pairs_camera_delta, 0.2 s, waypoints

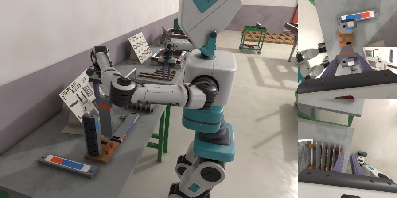R 130 -151 1533, -2 88 47, 96 15 -25, 26. L -221 22 1023, -2 88 47, -95 -17 26, 66. Base. Camera 772, 2 -88 -47

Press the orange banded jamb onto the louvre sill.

R: position x=+0 y=+0 z=+0 | L: position x=+15 y=-5 z=+10 rotation rx=+0.0 ry=+0.1 rz=-0.1 grip=-10 | base forward=+0 left=+0 turn_left=+0.0
